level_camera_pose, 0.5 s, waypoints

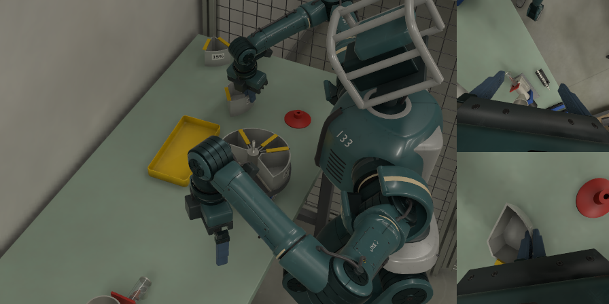R 78 1346 1587, 14 97 21, 81 0 -59, 4. L -23 1043 825, 0 100 0, 34 0 -94, 110. Base. Camera 1390, 1 71 71, 100 -1 0
R519837647514597521581500441004 L494761456500600500534500406110 B500500500

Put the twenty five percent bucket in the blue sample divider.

R518816640518597518570500428000
